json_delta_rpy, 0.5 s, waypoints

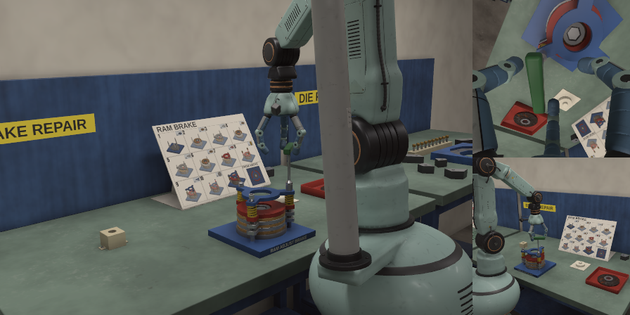R 285 -100 245, 0 0 -100, 100 -4 0, 73, tips 0 -46 146, 38 22 146, -35 24 146. Base. Camera -452 895 491, 66 -72 -21, -75 -67 -3

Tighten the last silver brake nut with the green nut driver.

{"arm": {"position": {"x": -4.4, "y": -14.0, "z": 3.0}, "rotation": {"roll": 0.3, "pitch": -0.2, "yaw": 32.4}, "grip": 0.54, "thumb": {"thumb_x": 0.0, "thumb_y": 0.3, "thumb_z": -0.2}, "index": {"index_x": 0.8, "index_y": 0.5, "index_z": -0.1}, "middle": {"middle_x": -5.1, "middle_y": -1.3, "middle_z": 0.5}}, "base": {"forward": -0.1, "left": -0.1, "turn_left": 0.0}}
